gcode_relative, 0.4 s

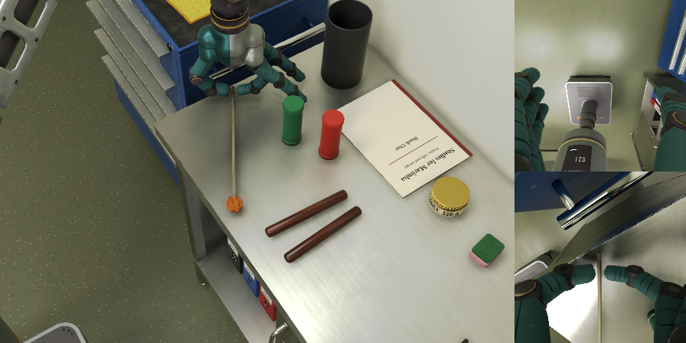R 315 -854 367, 0 0 -100, -51 -86 0, 13, tips 0 -23 207, 37 163 208, 0 19 209, -37 162 208. L 699 -127 653, 0 0 -100, 0 -100 0, 202, tips 0 120 232, 37 -117 234, 0 -117 234, -37 -117 234. Camera -630 -329 1605, 48 -30 -83, -54 -84 -1

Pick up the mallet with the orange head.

T1 G91 G1 X0.7 Y0.5 Z-10.0 A-0.1 B-0.1 C-0.3 S12.6
T1 M100 (thumb) 0.0 -3.9 2.7
T1 M100 (index) 0.0 5.8 -5.6
T1 M100 (middle) 0.0 6.4 4.7
T1 M100 (ring) 0.0 6.1 -4.5
T2 G91 G1 X-0.3 Y0.7 Z0.2
